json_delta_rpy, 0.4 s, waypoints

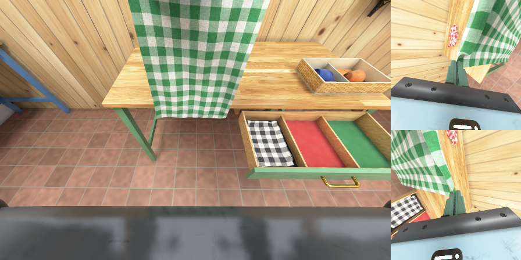R 609 -155 1244, 78 0 -62, 62 0 78, 2. L 613 138 1243, 78 0 -63, -63 0 -78, 2. Base. Head 0 55. Camera 204 1 1248, 57 0 -82, 0 -100 0

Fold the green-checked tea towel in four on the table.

{"right": {"position": {"x": 2.9, "y": 5.6, "z": -71.3}, "rotation": {"roll": 0.0, "pitch": 12.6, "yaw": -0.1}, "grip": 0.00}, "left": {"position": {"x": 2.5, "y": 5.9, "z": -71.3}, "rotation": {"roll": 0.0, "pitch": 12.5, "yaw": -0.1}, "grip": 0.00}, "base": {"forward": 0.1, "left": 0.0, "turn_left": 0.0}}
